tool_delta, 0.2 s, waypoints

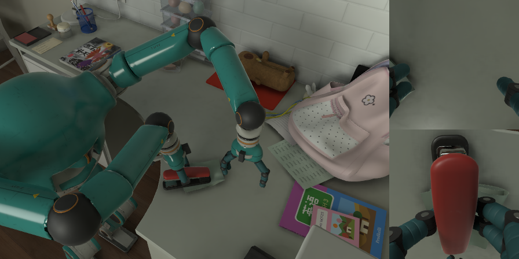R -31 791 555, 26 97 5, -21 0 98, 15, tips 0 -17 144, 12 14 144, -12 17 146. L 144 785 549, 3 100 -8, 86 -7 -51, 99, tips 0 59 146, 12 -58 147, -12 -58 147. Camera 829, 0 73 69, 100 1 0

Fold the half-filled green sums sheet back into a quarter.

R477493508500500500485t500518493i500483493m500482493 L501517502497504513501t500499500i500500500
